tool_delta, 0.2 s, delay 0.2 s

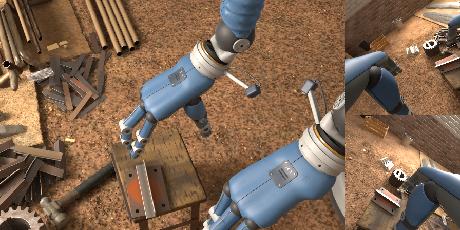R -19 897 654, -4 100 0, -96 -4 -28, 154, tips 26 -17 196, 41 166 199, 11 168 200, -19 64 106. L 145 828 406, 0 100 0, 91 0 42, 154, tips 26 17 196, 37 -167 198, 7 -168 200, -22 -169 194. Camera 1259, -1 78 63, 100 1 0

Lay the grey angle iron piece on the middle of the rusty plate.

R469439482504501495499t500499500i500502500m500500500r500500500 L500500500500500500500
